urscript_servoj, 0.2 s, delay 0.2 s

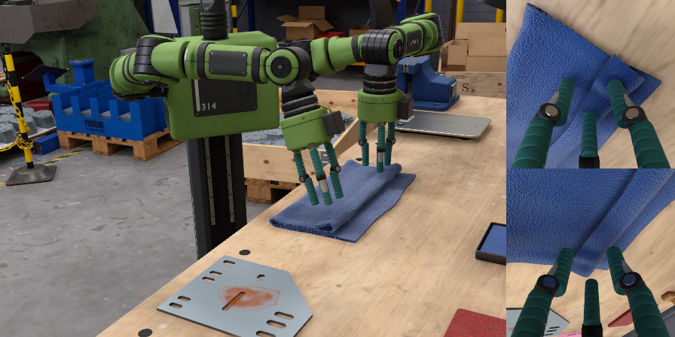R joints 108 -4 -106 50 -75 69 -142, 625 76 934, 32 17 -93, -28 96 8, 36. L joints 112 52 -103 103 105 -92 64, 465 243 919, -1 0 -100, -26 96 0, 37. Torso joints 601. Camera 1522 -245 1342, -92 20 -35, 23 97 -5
servoj([1.8815, -0.0705, -1.8526, 0.8785, -1.3008, 1.2061, -2.4773]) # right
rq_move(164) # right
servoj([1.9632, 0.9143, -1.7957, 1.7932, 1.8270, -1.6089, 1.1246]) # left
rq_move(163) # left
set_torso([0.601])

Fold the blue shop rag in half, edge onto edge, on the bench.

servoj([1.9531, -0.0801, -1.8126, 0.9294, -1.2587, 1.2938, -2.4204]) # right
servoj([1.9284, 0.9135, -1.8019, 1.6825, 1.7966, -1.6048, 1.0159]) # left
